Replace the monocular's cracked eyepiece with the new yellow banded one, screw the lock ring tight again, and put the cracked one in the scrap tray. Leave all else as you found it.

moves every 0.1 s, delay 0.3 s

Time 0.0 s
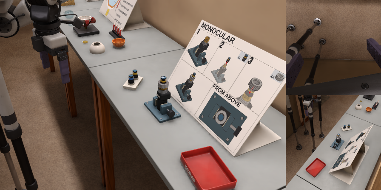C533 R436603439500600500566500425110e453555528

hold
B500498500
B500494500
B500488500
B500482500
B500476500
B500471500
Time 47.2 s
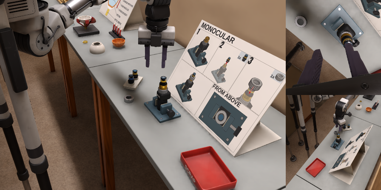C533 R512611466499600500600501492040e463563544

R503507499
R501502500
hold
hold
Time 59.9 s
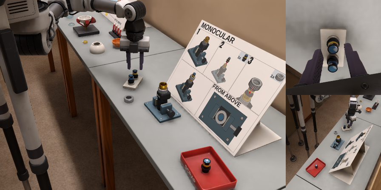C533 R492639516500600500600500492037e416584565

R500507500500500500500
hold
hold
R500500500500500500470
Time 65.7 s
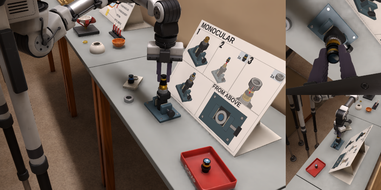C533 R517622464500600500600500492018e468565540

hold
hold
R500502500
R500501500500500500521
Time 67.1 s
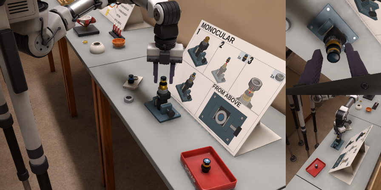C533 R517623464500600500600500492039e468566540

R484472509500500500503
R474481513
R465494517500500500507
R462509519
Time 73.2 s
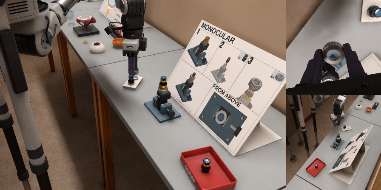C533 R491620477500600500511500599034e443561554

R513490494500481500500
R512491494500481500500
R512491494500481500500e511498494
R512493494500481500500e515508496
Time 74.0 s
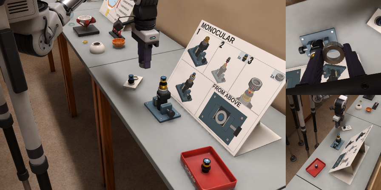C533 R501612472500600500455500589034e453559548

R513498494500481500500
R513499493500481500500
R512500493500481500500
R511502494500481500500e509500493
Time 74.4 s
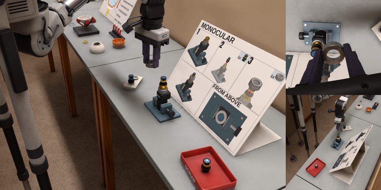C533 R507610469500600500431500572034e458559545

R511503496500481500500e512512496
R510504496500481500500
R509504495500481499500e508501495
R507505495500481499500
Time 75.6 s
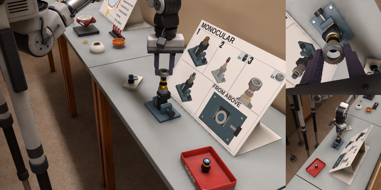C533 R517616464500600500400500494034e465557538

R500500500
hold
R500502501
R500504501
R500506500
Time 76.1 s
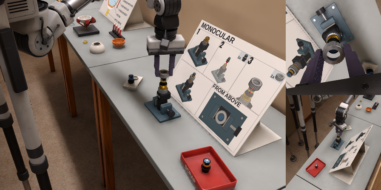C533 R517617464500600500401500487034e465556538

R500507500
R500508500
R500509500
R500509500
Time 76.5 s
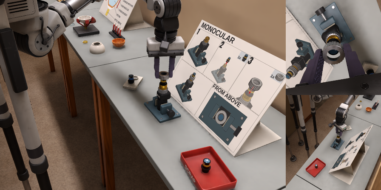C533 R517619464500600500401500487034e465557538

R500509500
R500510501
R500509500
R500506500
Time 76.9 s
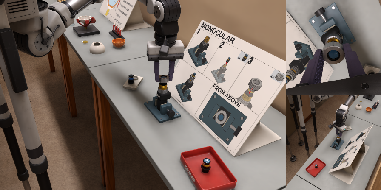C533 R517622464500600500401500487034e466558538

R500505500
hold
R500503501
hold
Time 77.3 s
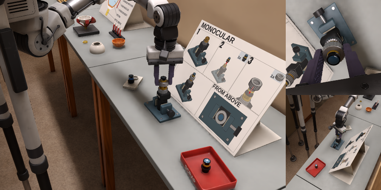C533 R517625464500600500401500487034e467560539

hold
R500503501500510500500
R501503501500522500500e502512503
R501503501500535501500
R501503501500545501500
R501503501500550500500
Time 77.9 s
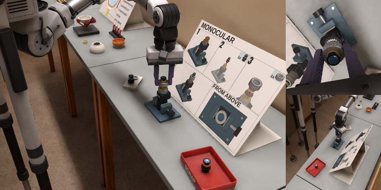C533 R517625464501600500400501493034e467560539

R501503501500551500500
R501503501500551500500
R501503501500551501500e504517502
R501503501500551501500
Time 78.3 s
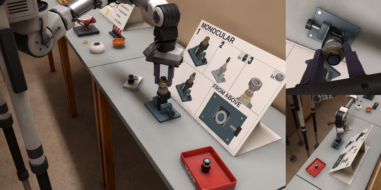C533 R517625464501600500419501559034e468567540

R501503501500550500500
R501503501500550500500
R501503501500551500500
R501503501501551500500
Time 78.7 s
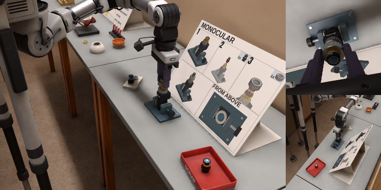C533 R517625464500600500472500596034e469572541

R501504501501551500500e504514499
R501504500501551500500
R501504500500551501500
R501504500500551501500
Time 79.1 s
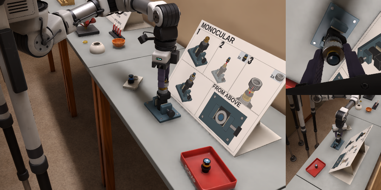C533 R517625464500600499545500589034e470576541

R501503500501551500500
R501503500501551499500
R500503500500551500500e498494501
R500503501500551500500
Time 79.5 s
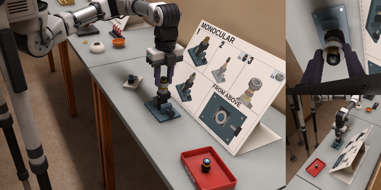C533 R517625464499600499594501535034e471580541

R500503501500551500500
R500503501500551500500
R500503501501550500500
R501503501501550500500e499493500
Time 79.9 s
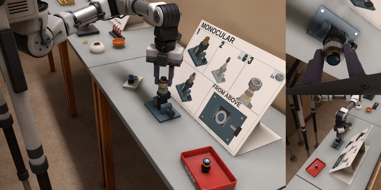C533 R517625464500600500592500462034e471580541

R501503501500551500500e498491501
R501503501500551500500
R500502501500551499500
R500502501500551499500
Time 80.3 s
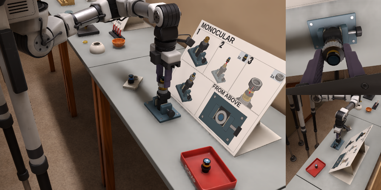C533 R517625464500600500542500409034e471580540

R500502501500549500500
R500502501500540500500
R500502501500530500500
R500502501500517500500
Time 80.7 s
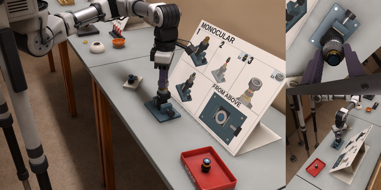C533 R517625464500600500469500405034e472581541

hold
hold
R500501501
R501501501500500500516
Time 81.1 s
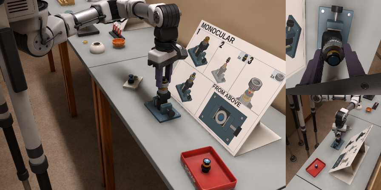C533 R517626463500600500430500428034e472583541

hold
hold
R500500501
R500499501500498500500
R500499500500489500500
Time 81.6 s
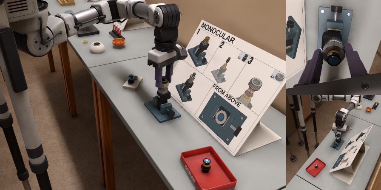C533 R517626464500600500430500429045e472583540

R500500500500477500500
R500501500500462500500
R499501501500451500500
R499500500500446500500
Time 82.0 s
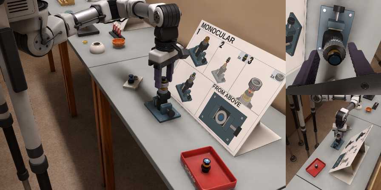C533 R517626464500600500439500421050e472583541

R500499500500445500500e499493499
R501500500500445500500
R501500500500445500500
R500500500500445500500
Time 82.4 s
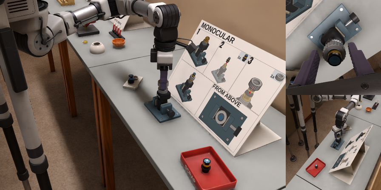C533 R517626464500600500506500400050e471579541

R499500500500446500500
R500500499500446500500
R500501499500445500500
R500500500499445500500
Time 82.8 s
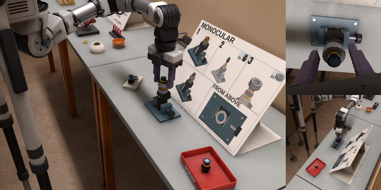C533 R517626464500600501577501436050e470575541

R500500500499445500500
R500500500500445500500
R500500500501445500500e498488498
R500500500500446500500
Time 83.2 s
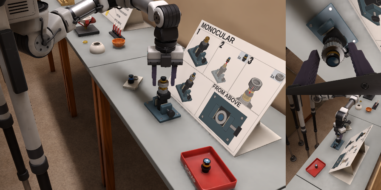C533 R517626464500600500599501513050e469570540

R500501501500446500500
R500501501500445500500
R500500500500445500500e499498500
R500500500500445500500e501503501
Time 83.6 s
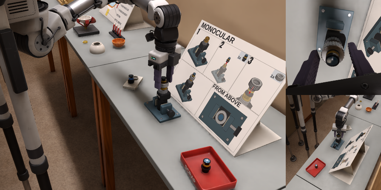C533 R517626464499600500559500581050e468564540

R501500500500445500500
R500500500500445500500e500500500
R500500500501445500500e500503500
R500501500500446500500e499499499
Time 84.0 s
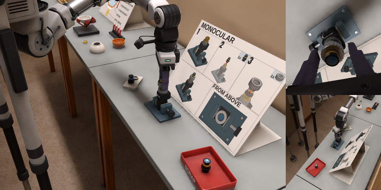C533 R517626464499600499481500598050e467562539

R500501500500446500500e501502501
R499500500500445500500
R500500500500447500500e498490497
R500500500501456500500
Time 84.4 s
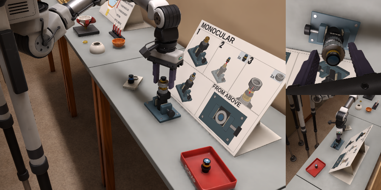C533 R517626464500600499416500554050e467561539

R500500500500469500500
R500500500500483500500
R500500500
hold
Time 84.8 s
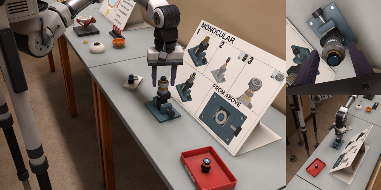C533 R517626464500600500401500486050e466558538

R500500500500501500460
R500500500500500500460
R500500500500500500460
hold
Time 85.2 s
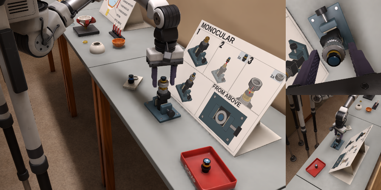C533 R517626464500600500403500476050e466556538

R500500500500500500460
R501500500500500500465
hold
hold
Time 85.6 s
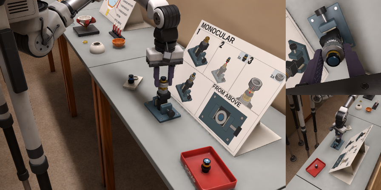C533 R517626464500600500403500477035e466556538

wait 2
R501500500500511500500
R501500500500523500500
R501500500500536500500e503515504
R501500500500546500500
R501500500500550500500
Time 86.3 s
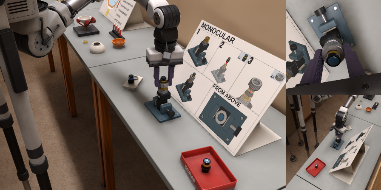C533 R517626464500600500402500483034e466557538

R501500500500551500500
R500500500500552500500
R500500500500552500500
R500500500500551500500
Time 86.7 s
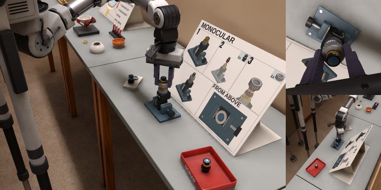C533 R517626464500600500410500543034e467563539

R500500500500551500500
R500500501500551500500
R500500501500551500500e503515502
R500500501500551500500
